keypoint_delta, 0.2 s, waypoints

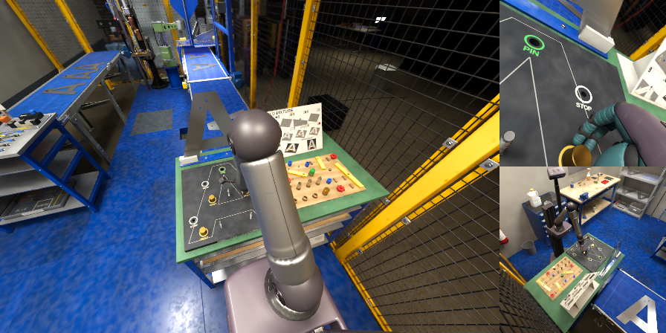R -21 715 516, 0 100 0, 9 0 100, 29, tips 15 25 124, 24 69 126, 6 69 125, -10 42 57, -22 41 52. Base. Camera 758, 0 72 69, 100 0 0

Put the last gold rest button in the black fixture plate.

R500500500500500495501499504t500498500i499502500m500501500r500498507l501498506 B500500500
